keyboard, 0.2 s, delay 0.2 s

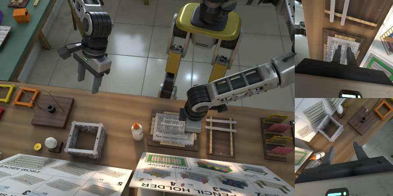R -206 602 390, -32 90 -29, -73 -4 68, 58. L 129 760 301, 0 100 -1, -14 -1 -99, 18. Base. Camera 807, -2 87 49, 100 3 0

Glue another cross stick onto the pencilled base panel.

L> d35 r2 w2
